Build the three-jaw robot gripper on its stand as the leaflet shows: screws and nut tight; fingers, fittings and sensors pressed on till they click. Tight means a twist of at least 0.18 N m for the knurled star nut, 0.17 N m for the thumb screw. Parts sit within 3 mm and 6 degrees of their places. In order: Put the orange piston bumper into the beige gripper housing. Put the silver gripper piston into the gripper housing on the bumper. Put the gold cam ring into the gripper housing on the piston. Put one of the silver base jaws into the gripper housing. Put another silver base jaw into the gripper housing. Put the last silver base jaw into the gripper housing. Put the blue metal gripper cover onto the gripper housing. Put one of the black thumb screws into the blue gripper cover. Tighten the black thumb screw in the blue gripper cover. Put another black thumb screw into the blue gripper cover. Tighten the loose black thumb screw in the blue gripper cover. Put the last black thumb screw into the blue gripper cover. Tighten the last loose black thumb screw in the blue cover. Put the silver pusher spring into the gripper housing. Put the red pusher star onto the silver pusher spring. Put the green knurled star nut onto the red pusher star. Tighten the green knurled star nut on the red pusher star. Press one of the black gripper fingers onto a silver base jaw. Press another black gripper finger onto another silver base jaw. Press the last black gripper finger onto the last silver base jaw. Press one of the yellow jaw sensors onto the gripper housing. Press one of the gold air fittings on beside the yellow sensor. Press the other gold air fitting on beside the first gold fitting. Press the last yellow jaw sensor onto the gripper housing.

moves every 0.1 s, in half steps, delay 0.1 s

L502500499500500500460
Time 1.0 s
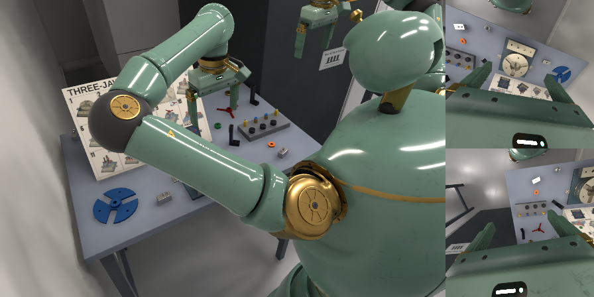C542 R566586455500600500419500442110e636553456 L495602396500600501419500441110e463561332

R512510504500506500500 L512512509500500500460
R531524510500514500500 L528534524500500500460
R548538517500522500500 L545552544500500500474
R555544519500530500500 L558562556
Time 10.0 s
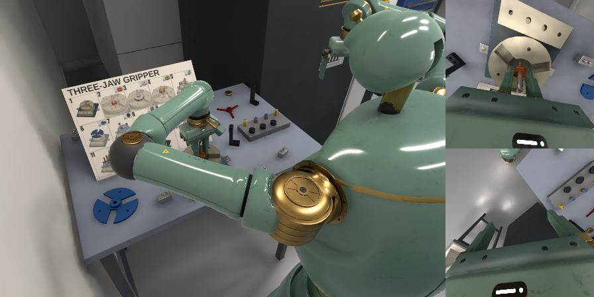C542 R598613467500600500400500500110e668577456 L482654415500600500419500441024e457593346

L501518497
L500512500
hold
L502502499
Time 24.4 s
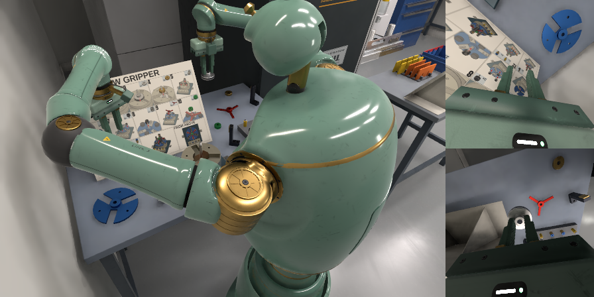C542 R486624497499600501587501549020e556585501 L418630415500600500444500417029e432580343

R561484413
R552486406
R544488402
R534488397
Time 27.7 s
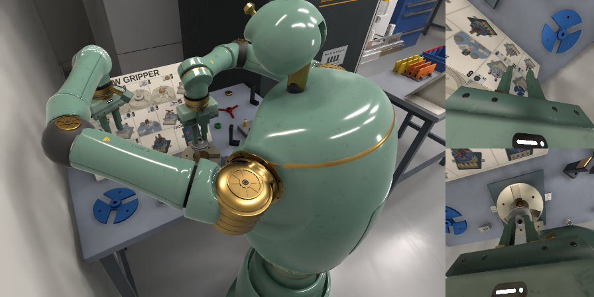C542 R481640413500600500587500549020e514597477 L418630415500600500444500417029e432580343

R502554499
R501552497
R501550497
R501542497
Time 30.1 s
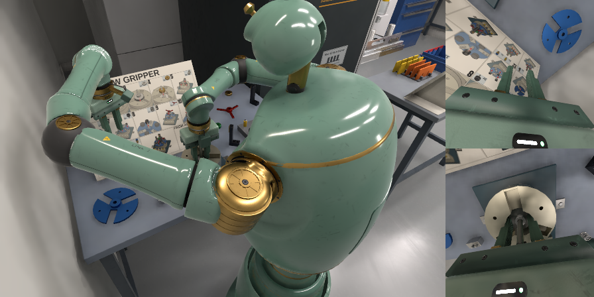C542 R481660413499600499588501548030e516611477 L418630415500600500444500417029e432580344

R506496500502500499496
hold
R509496501
hold
R509494501
R509490501
R509486501
R509484501
hold
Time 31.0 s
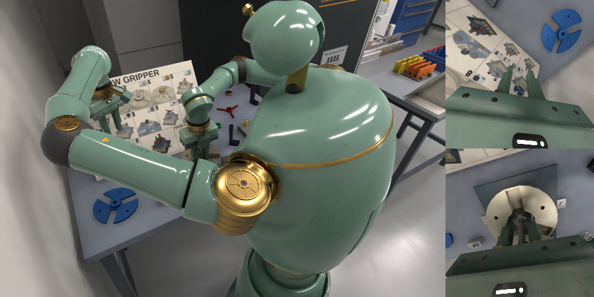C542 R481660413499600499588501548026e515611477 L418631415500600500444500417029e432580343

hold
R509490501502500499474
R509496501
hold
R509498501
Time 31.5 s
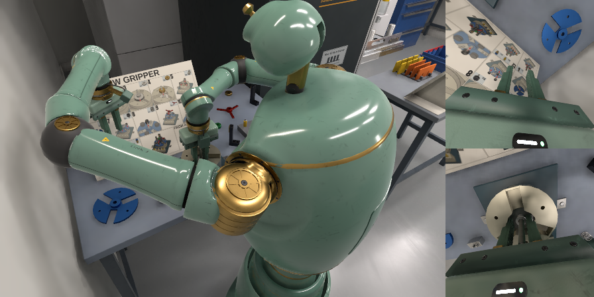C542 R481660413499600499588501548026e515611477 L418630415500600500444500417029e432580343

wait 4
R510498503502494499500
R510498503502490499500
R510498505502484499500
R508498506502480499500
hold
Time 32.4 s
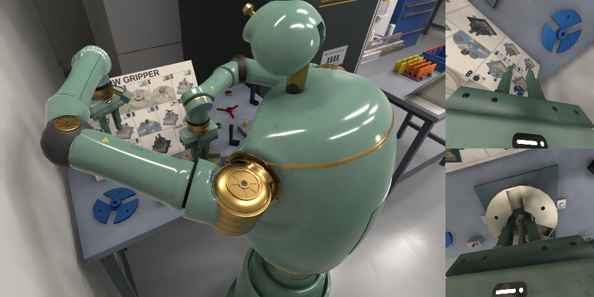C542 R481660413499600499586501551025e516611477 L418630415500600500444500417029e432580343

hold
hold
hold
R504502499499506498500
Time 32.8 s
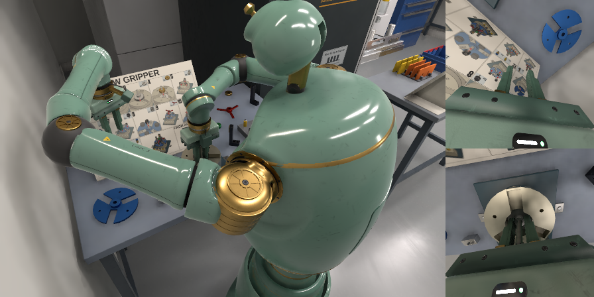C542 R481660414499600500583501556020e516610478 L418630415500600500444500417029e432580344

R504506499499512498500
R503508497500512500500
R503512497500510500500
R505514496499510498500
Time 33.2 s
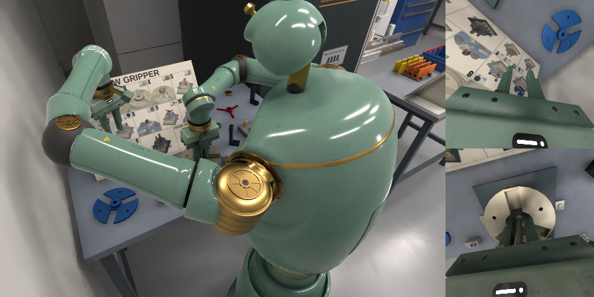C542 R481660414499600500587501550020e516610478 L418630415500600500444500417029e432580343

R505514496499510498500
hold
hold
R505506496
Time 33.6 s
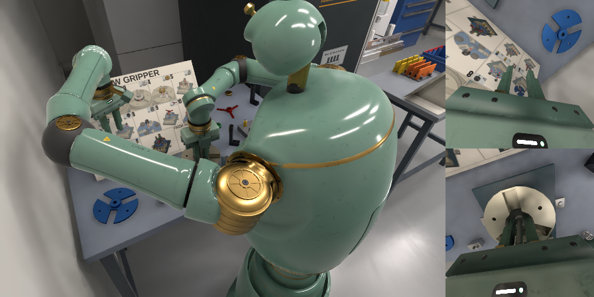C542 R481660414498600500589501545020e516611477 L418630415500600500444500417029e432580344

R506498498
R506496498
hold
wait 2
R506496498499500498515
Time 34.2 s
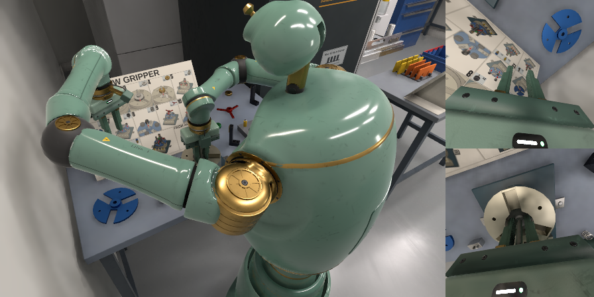C542 R481660414499600500589501545020e516611478 L418630415500600500444500417029e432580343

R506496498499500498505
hold
hold
hold
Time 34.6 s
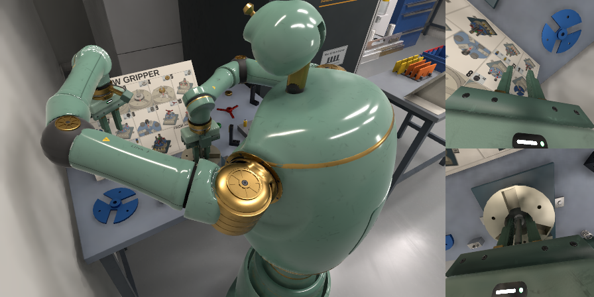C542 R482659413499600499589501546025e516611478 L418630415500600500444500417029e432580343

R502496499
R502490499
R502484499
R500480500
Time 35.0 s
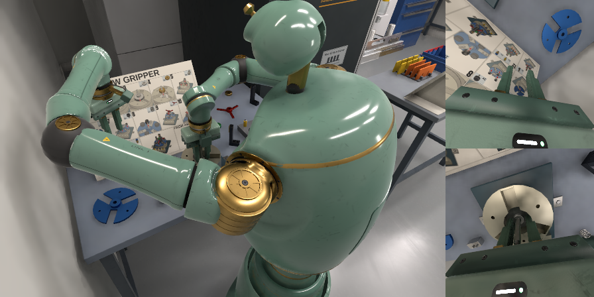C542 R482658413499600500589501545025e516610478 L418630415500600500444500417029e432580343

R500478500
R502476499
R502484499
hold
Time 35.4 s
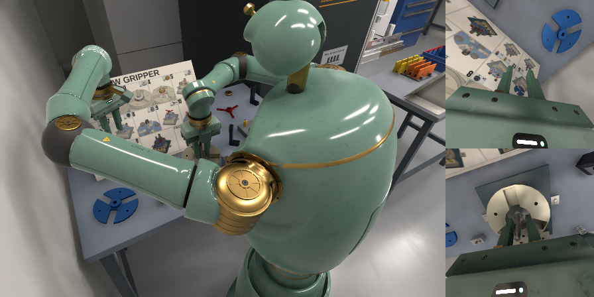C542 R482654413499600500589501545025e515607478 L418630415500600500444500417029e432580343

hold
R502468499502500499521
R503434501
R503408508
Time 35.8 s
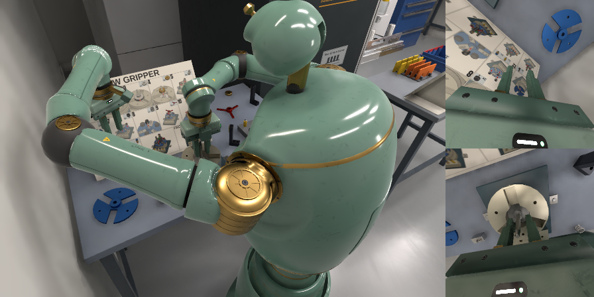C542 R482651414500600500589500545034e515605478 L418630415500600500444500417029e432580343

R505402520499500498500
R511414549
R515436578
R519464597e570478560
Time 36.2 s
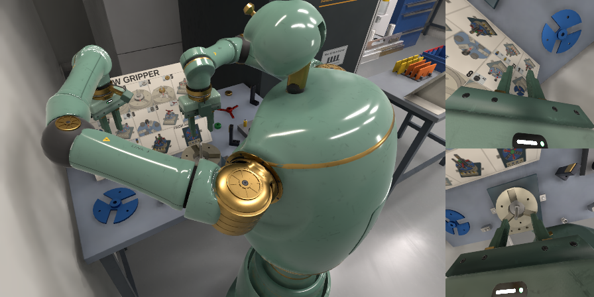C542 R483632419500600500589500545046e518592481 L418630415500600500444500417029e432580343

R523486607e578494559
R521500609
R521508607
R523516607
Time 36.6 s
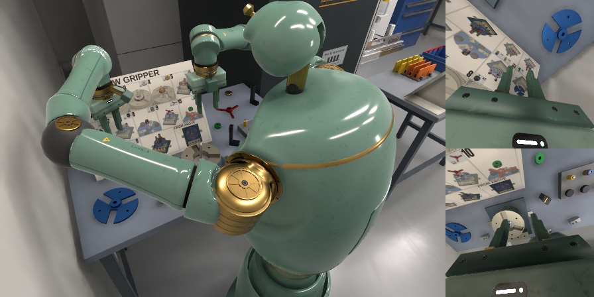C542 R487627441500600499589500545046e534589493 L418630415500600500444500417029e432580343

R521520609
R521522609
R521522607
R520526605
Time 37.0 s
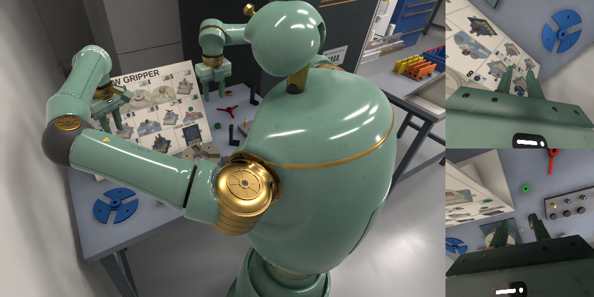C542 R492631464500600499589500546046e552591501 L418630415500600500444500417029e432581343

R519528603
R522528605
R520530605
R520532605
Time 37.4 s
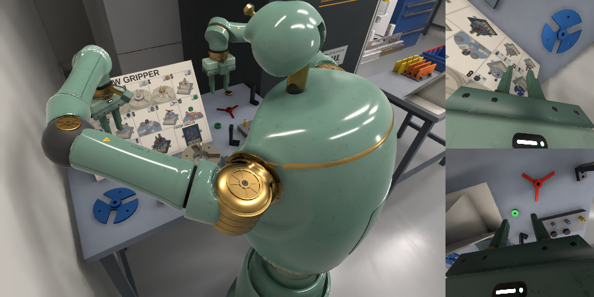C542 R496637486500600500589500546046e566593504 L418630415500600500444500417029e432581343

R519532603
R520534605500500500500
R519536603
R519538602
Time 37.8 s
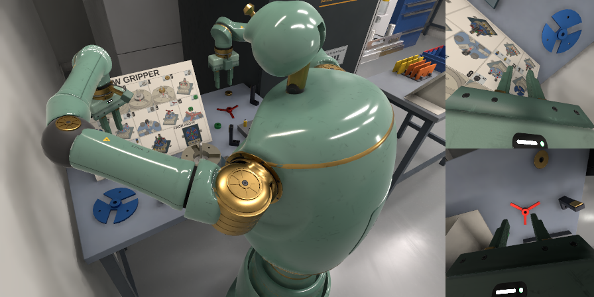C542 R501644509501600499589500546046e573595504 L418630415500600500444500417029e432581343

R518542600503500501500
R517550590
R513558574
R508556546
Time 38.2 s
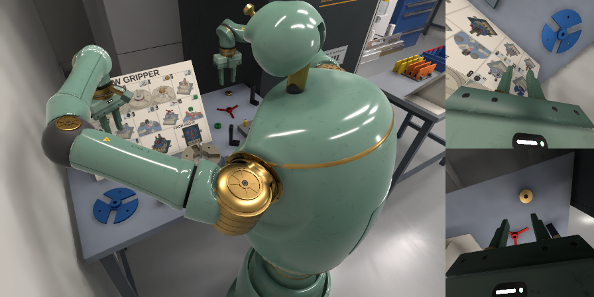C542 R505653530500600499589500546046e573598504 L418630415500600500444500417029e432581343

R502546518
R499526504
hold
hold
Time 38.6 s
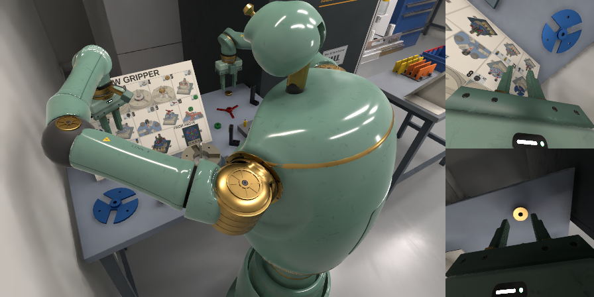C542 R506663536501600500589500546046e571602504 L418630415500600500444500417029e432581343

hold
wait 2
R501498497
hold
hold
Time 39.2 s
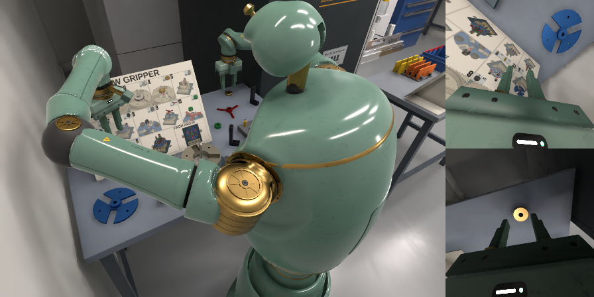C542 R506663536500600500589500546046e571602504 L418630415500600500444500417029e432581343

hold
R501510502
R504520505
R503526503
R503524501
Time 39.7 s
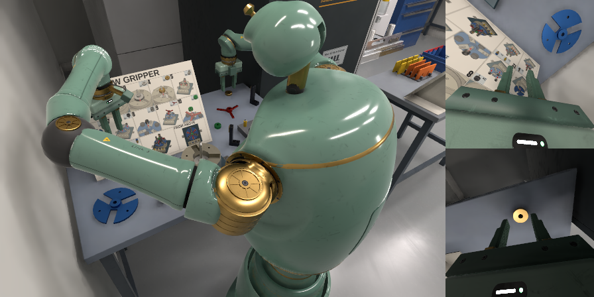C542 R506665536500600500589500546046e571603504 L418630415500600500444500417029e432581343

R500520500
R500516500
hold
hold
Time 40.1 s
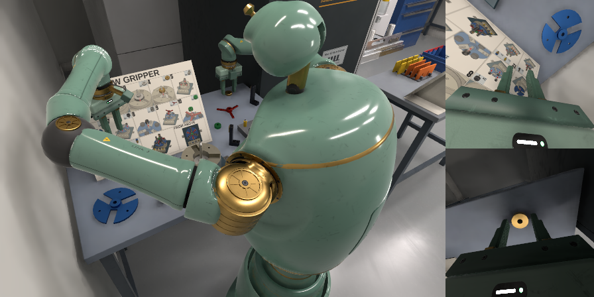C542 R507670537500600500589500546046e570605504 L418630415500600500444500417029e432581343

hold
R502500499500500500460
R502500499500500500460
R500500500500500500460
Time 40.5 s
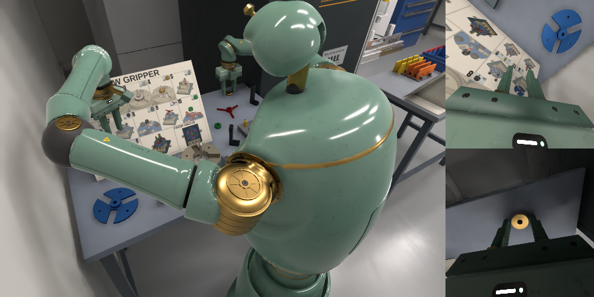C542 R507670537500600500589500546032e571605504 L418630415500600500444500417029e432581343

hold
R499494498
R501486497
R502474499
R502466499
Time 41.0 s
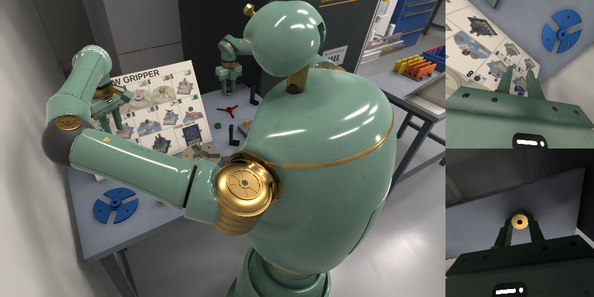C542 R506669537500600500589500546032e571605504 L418630415500600500444500417029e432581343

R502462499
R502460499
R500468500
R500482500
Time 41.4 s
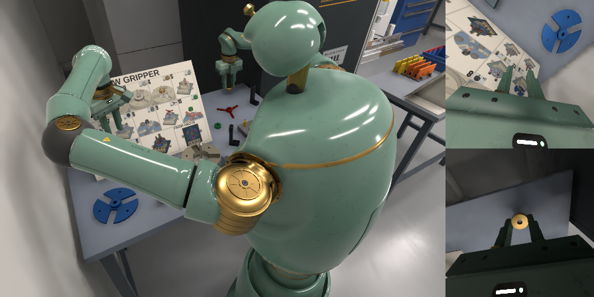C542 R507662537500600500589500546032e571602504 L418630415500600500444500417029e432581343

hold
hold
R496480476
R491462450
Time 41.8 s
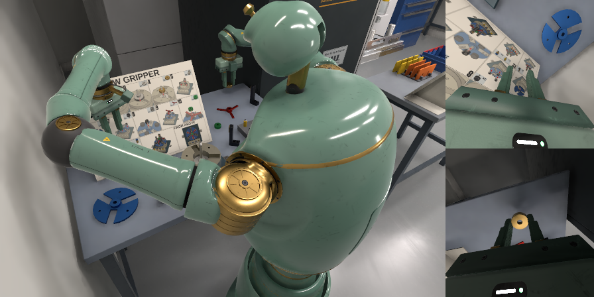C542 R507660537500600500589500546032e571601504 L418630415500600500444500417029e432581343

R489456426
R485462408
R482466400
R481468397
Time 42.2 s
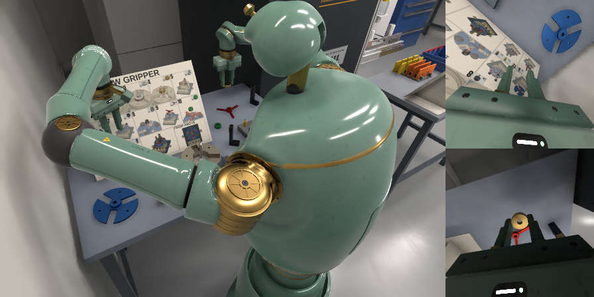C542 R504652523500600501589500546032e574598504 L418630415500600500444500417029e432581343

R481468397
R481468397
R483468396
R483468396
